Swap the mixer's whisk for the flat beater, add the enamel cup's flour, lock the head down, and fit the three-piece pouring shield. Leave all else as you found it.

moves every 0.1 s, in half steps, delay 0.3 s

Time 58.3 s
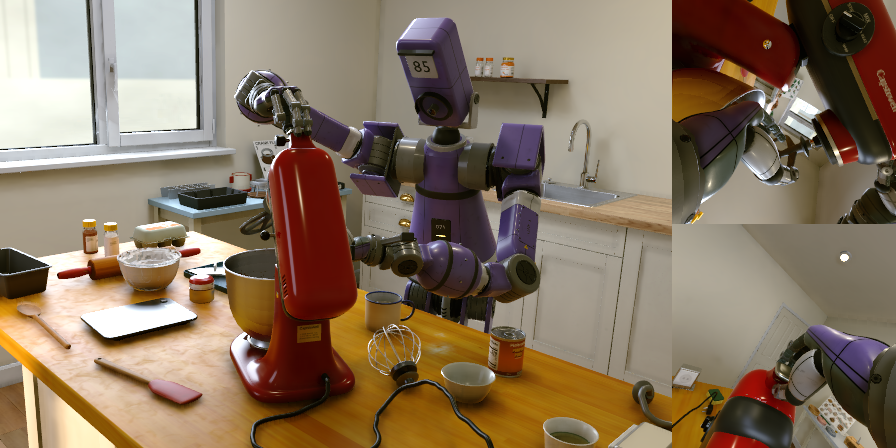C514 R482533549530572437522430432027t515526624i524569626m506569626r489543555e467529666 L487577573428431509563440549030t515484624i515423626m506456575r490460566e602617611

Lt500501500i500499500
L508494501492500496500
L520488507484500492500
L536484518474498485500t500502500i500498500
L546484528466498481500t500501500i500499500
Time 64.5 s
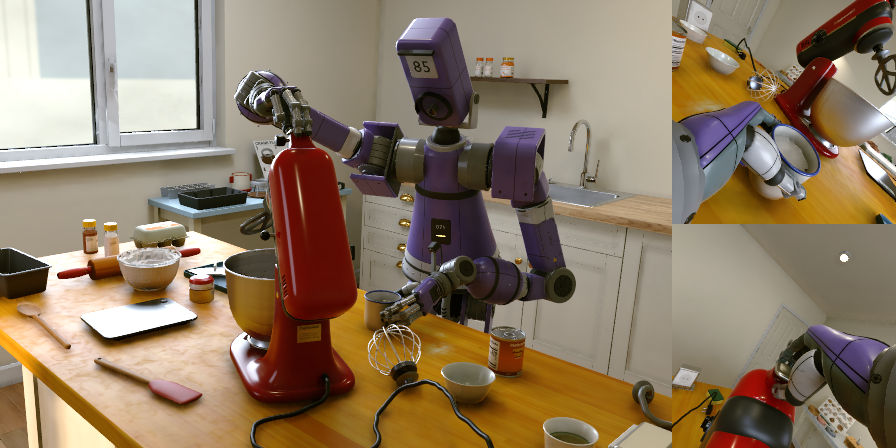C514 R481533549530571437522430432027t516527623i525569626m506569626r489543555e467529666 L529636614407536498498500600087t515506624i521397625m504412625r487412622e642636666

Lt501469498i500513502m500514499
hold
Lt501469498r500505500
hold
hold
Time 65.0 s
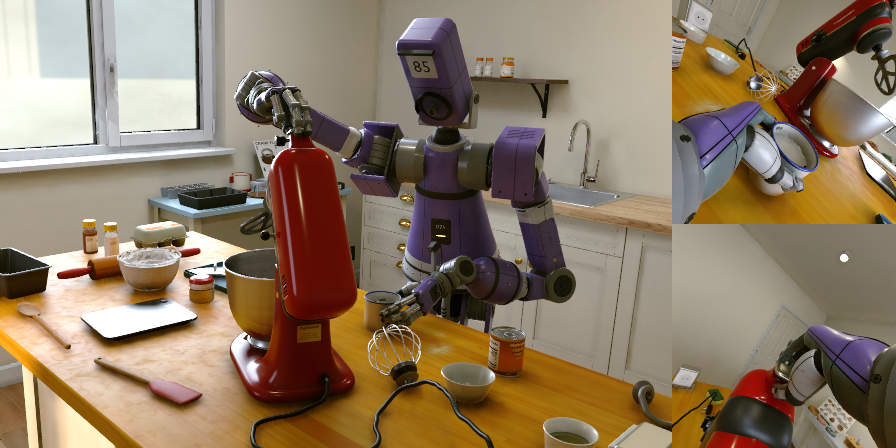C514 R481533549530571437522430432027t516527623i525569626m506569626r489543555e467529666 L529636614407536498498500600076t515498626i520404627m504409625r487409621e642636666

hold
hold
hold
L499496498
L499490498
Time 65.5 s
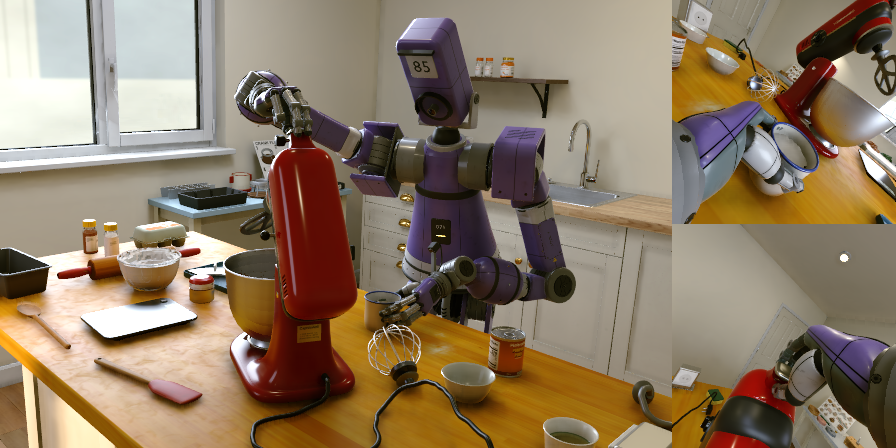C514 R481533549530571437522430432027t516527623i525569626m506569626r489543555e467529666 L529636614407536498498500600076t515498626i521405627m504409625r487409621e642636666

L497476500500506500500
L495460496500512500500e509494441
L490442483497520500500e509486404
L485430469492524499500e504476380
L482420459492522499500e493470376
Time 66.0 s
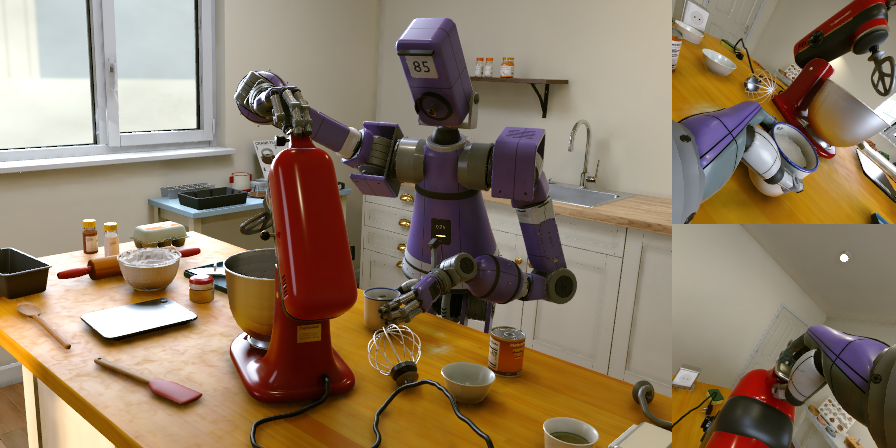C514 R481533549530571437522430432027t516527623i525569626m506569626r489543555e467529666 L528633614407536501501500600076t515498625i520405627m504409625r487409621e642636664

L483418453492516499500e484466387
L483418450492510499500e475466402
L483422450493506498500e469466418
L482426449494500499500e464468427
L480426445493498500500
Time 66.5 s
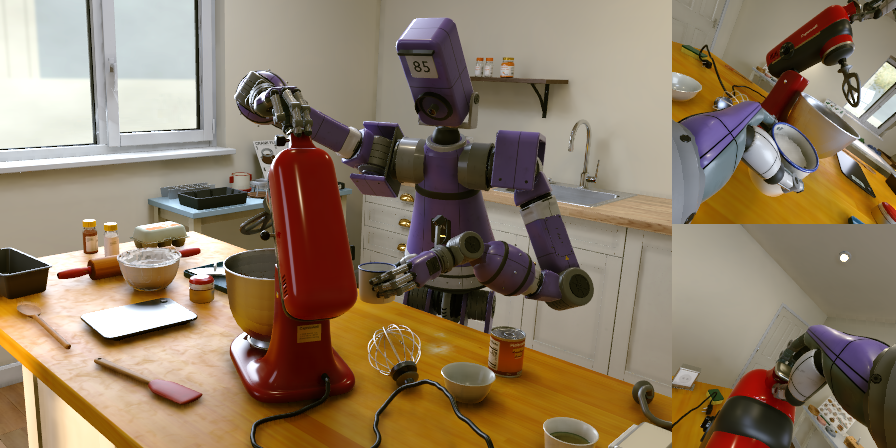C514 R481533549530571437522430432027t516527623i525569626m506569626r489543555e467529666 L524614605409538514518506598076t515498625i520406627m504409625r487409621e641630636

L477430445492494499500
L476428443492490499500
L473432443492486499500
L470438443490484497500
L463446443488478497500e428474466
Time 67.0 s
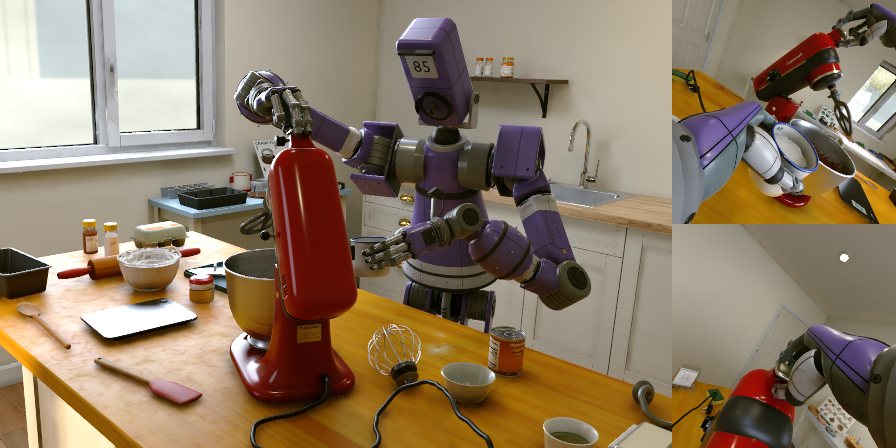C514 R481533549530571437522430432027t516527623i525569626m506569626r489543555e467529666 L518595591409540511517512598076t515498625i520406627m504409625r487409621e631621617

L454460447486472495500e419478478
L444480457485470493500e414486494
L439498468485474493500e419492505
L442508478485482493500e435494506
L449508485486488495500e451492504
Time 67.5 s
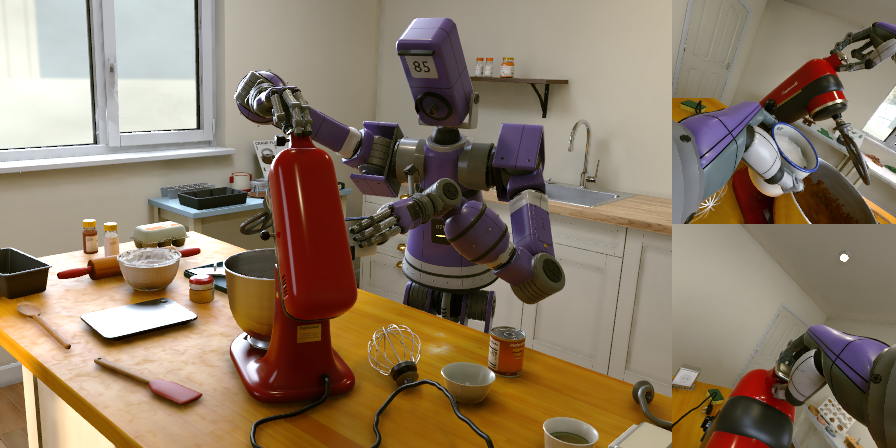C514 R481533549530571437522430432027t516527623i525569626m506569626r489543555e467529666 L508581576411543489499522598076t515498625i520406627m504409625r487410621e613614607

L472504493492494496500e475494503
Le491498502
L502502499500500500500
Rt505531487i497484495
hold
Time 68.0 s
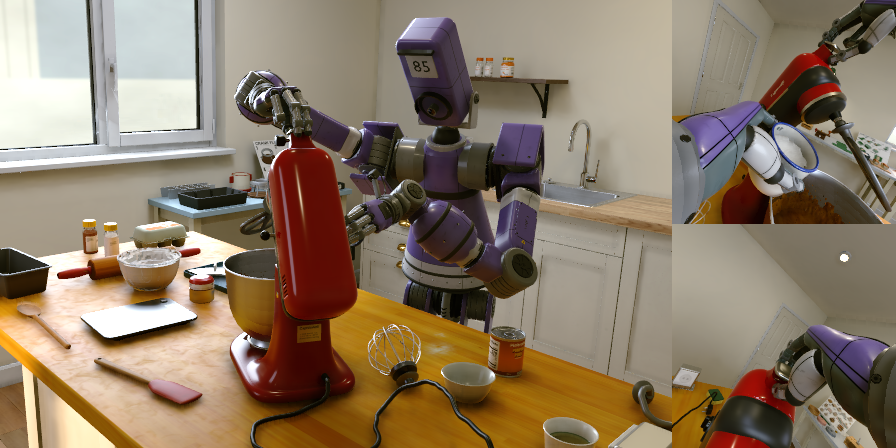C514 R481533549530571437522430432027t516527623i525569626m506569626r489543555e467529666 L497582571415546474488532594076t515498625i520406627m504409625r487410621e597612608

hold
hold
hold
L499496498492500496500
L496494498483500490500
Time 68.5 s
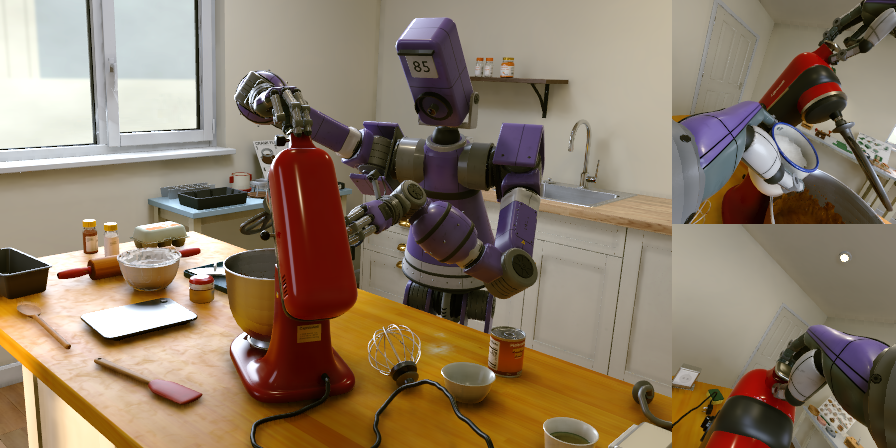C514 R481533549530571437522430432027t516527623i525569626m506570626r489543555e467529666 L497583571415546474488532594076t515498625i520406627m504409625r487410621e597612608

L496492498474500485500
L496492498470500483500
L493492498467500482500
L493496498467500482500
L493498500467502482500e507484485
